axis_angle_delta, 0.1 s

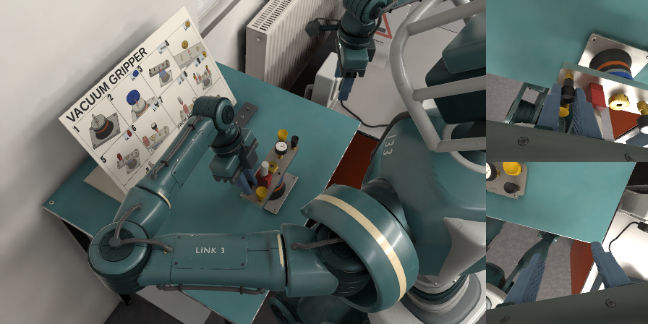R 346 -113 223, 0 0 -100, 76 -65 0, 60. L 319 174 118, -34 -16 -93, 42 -91 0, 16. Base. Camera -34 485 892, 43 -36 -82, -63 -78 1

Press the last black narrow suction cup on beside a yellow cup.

right position: 0.0 0.0 0.0
left position: 0.0 0.0 -0.4; gripper: 0.9
base: 0.0 0.0 0.0
